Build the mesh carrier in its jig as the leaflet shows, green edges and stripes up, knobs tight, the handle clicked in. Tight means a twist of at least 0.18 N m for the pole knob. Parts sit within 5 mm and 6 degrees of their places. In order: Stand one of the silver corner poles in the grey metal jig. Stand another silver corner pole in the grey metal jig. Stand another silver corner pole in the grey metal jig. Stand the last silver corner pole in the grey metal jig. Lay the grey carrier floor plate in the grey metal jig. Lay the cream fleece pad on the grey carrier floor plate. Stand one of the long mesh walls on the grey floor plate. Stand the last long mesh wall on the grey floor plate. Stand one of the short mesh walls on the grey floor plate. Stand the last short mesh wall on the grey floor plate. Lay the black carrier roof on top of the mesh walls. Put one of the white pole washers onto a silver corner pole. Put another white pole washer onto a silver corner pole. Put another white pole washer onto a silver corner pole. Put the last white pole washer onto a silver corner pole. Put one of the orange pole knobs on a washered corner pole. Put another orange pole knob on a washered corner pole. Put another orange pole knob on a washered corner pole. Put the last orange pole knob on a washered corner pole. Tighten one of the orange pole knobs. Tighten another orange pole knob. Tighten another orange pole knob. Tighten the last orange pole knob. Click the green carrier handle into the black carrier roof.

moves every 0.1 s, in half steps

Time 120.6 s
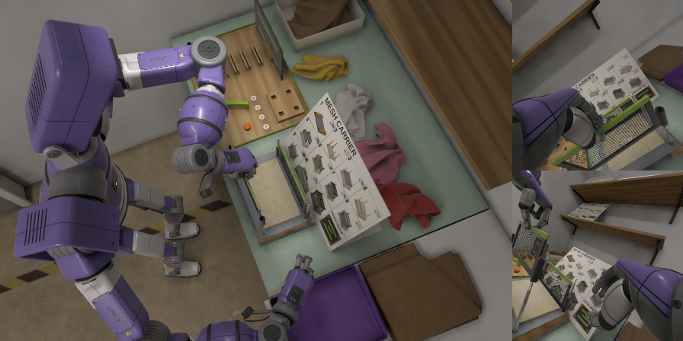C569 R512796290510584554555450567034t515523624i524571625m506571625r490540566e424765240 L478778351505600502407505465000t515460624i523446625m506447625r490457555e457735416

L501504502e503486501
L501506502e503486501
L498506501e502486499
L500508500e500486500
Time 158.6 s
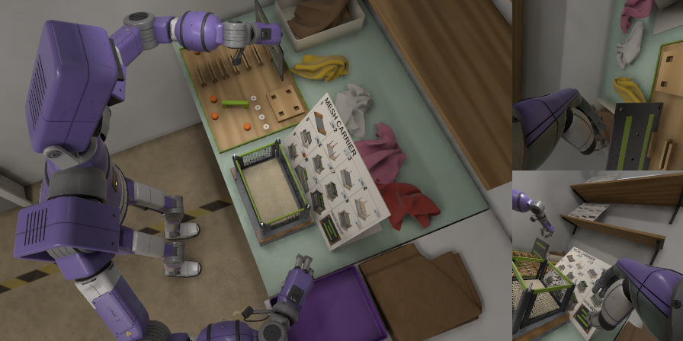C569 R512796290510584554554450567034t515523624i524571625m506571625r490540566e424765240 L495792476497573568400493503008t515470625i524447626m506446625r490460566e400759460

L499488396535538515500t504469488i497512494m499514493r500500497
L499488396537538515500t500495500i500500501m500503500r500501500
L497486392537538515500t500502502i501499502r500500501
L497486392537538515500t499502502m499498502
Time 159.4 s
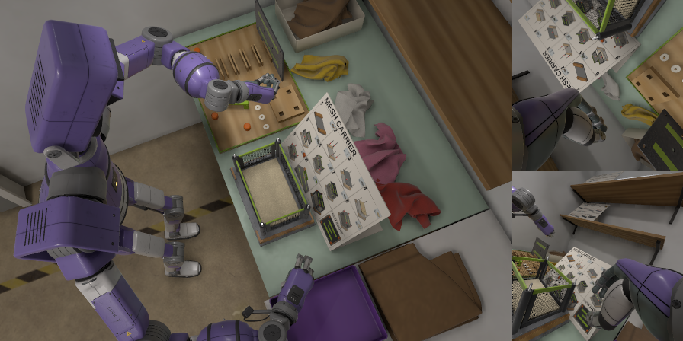C569 R512796290510584554554450567034t515523624i524571625m506571625r490540566e424765240 L495785431534530589421458544000t515459625i524449626m507449625r490460566e411767451

L489500400537538515500t504468482i495516492m498516491r500500497
L488504403537538515500t506460474i493521489m497520487r500500497
L486508406537538515500i493519489r500500497
L484510407537538515500t506463476r500500497
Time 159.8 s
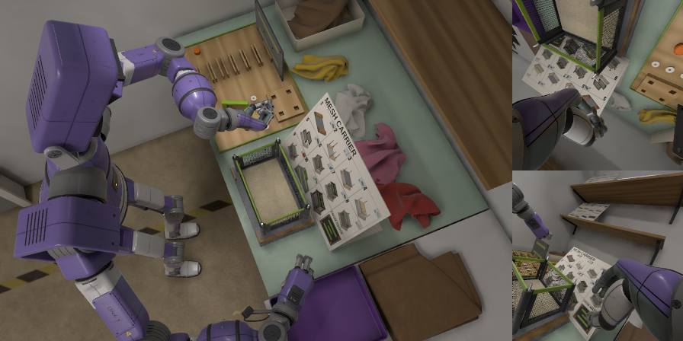C569 R512796290510584554554450567034t515523624i524571625m506571625r490540566e424765240 L493785409557510581441437550000t515453622i524451625m506453624r490460563e418771444

L480512408537538515500t506465477r500500497
L476516408537538515500r500500497
L475520417536538513500r500499497
L474524420536538513500
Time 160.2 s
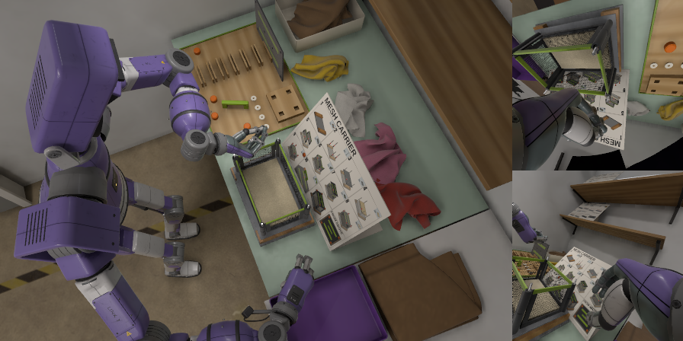C569 R512796290510584554555450567034t515523624i524571625m506571625r490540566e424765240 L489788388578497562462418543000t515453622i524452625m506453623r490459559e424774436

L472524425537538515500r500499498e524504470
L472524425537538515500r500499498
L473526427536538513500
L471528428538538512500r500499499
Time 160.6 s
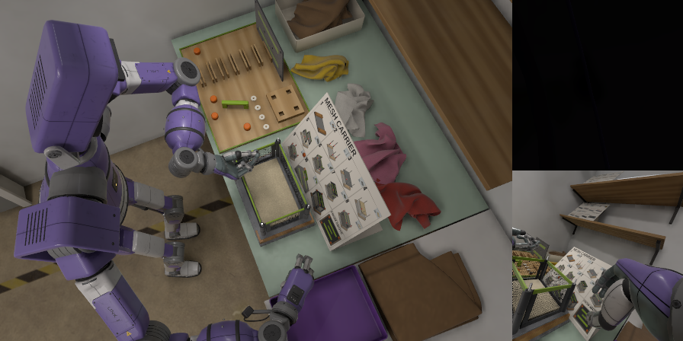C569 R512796290510584554555450567034t515523624i524571625m506571625r490540566e424765240 L483793370593492535481405526000t515453622i524452625m506453623r490458556e428776429

L473524427538538512500
L475518428536536513500
L479516437529530511500
L484514453522522510500
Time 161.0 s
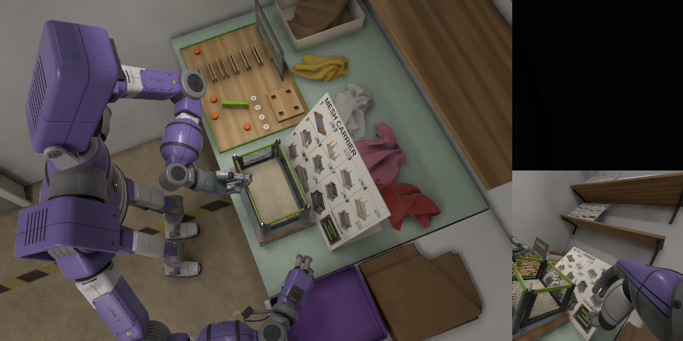C569 R512796290510584554555450567034t515523624i524571625m506571625r490540566e424765240 L478798354600494507494400503000t515453622i524452625m506453623r490457556e433777420

L492508477513512505500
hold
L500500500
hold
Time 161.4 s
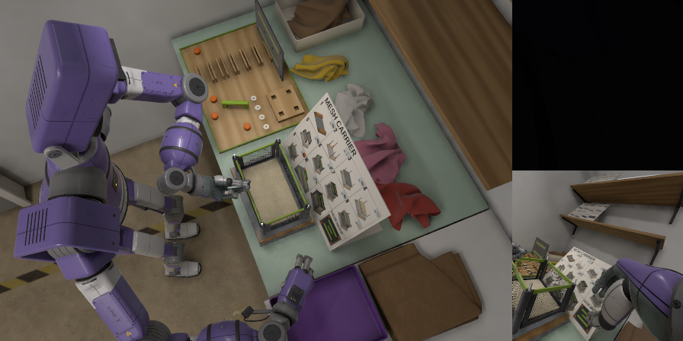C569 R512796290510584554554450567034t515523624i524571625m506571625r490540566e424765240 L477799351600496502496400498000t515453622i524452625m506453623r490457556e434777418

L502500504497498499500t506467479i494519490m498517489
L508494525488488497500t504478487i496510494m499508493r500500502
L515484550475476493500t501503499i499494499m500491499r500501505
L524476575462464488500t499521502i501482501m500483501r500501505
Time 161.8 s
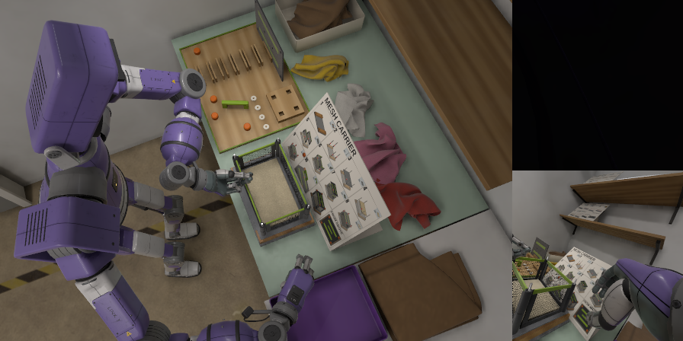C569 R512796290510584554554450567034t515523624i524571625m506571625r490540566e424765240 L480796359599494515492401510000t516454621i523446625m507448622r490458559e432777421

L530472589457456486500t499523503i502484500m499482502r500503507e475492552
L533468592454452485500t499520503i500487501m500485503r500501505e476488550
L535466596453452483500r500501504e473488549
L536468598453452483500i499498500
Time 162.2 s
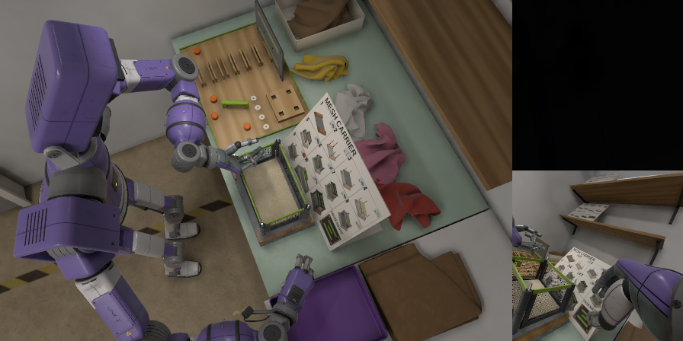C569 R512796290510584554555450567034t515523624i524571625m506571625r490540566e424765240 L486790381586494551472411537029t515475624i524431626m507431625r490460565e427775432

L535472600453452483500r500500501
L531474602454452485500
L528478601456454484500
L524484601458456483500
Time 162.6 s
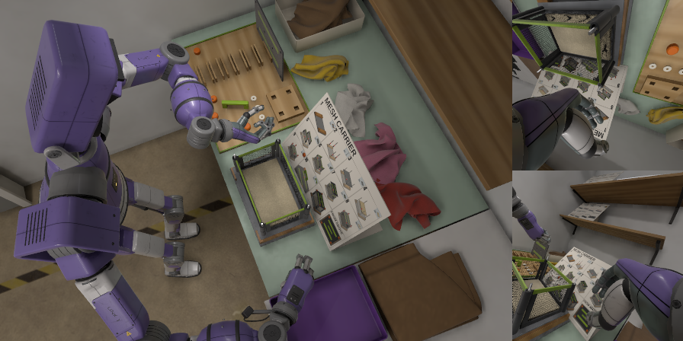C569 R512796290510584554554450567034t515523624i524571625m506571625r490540566e424765240 L492785404563508577447432550030t515476624i524431625m507431625r490460566e420772442

L517490599459456485500
L514494603459456485500e469478539
L515496605461458484500
L512502608462458484500
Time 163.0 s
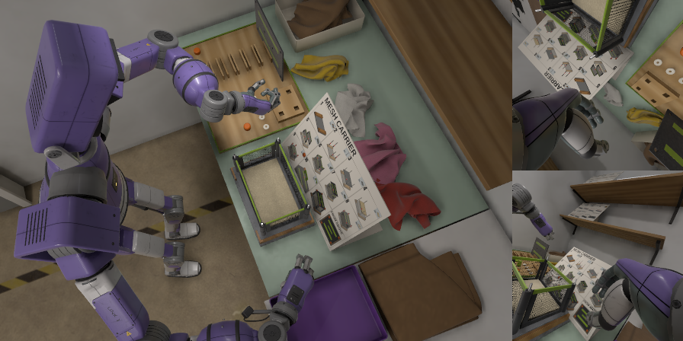C569 R512796290510584554554450567034t515523624i524571625m506571625r490540566e424765240 L494785427537528589424455546030t515476624i524431625m507431625r490460566e413768450

L509508616461456484500
L503512614463460485500
L501512613463460485500
L501514613462460484500
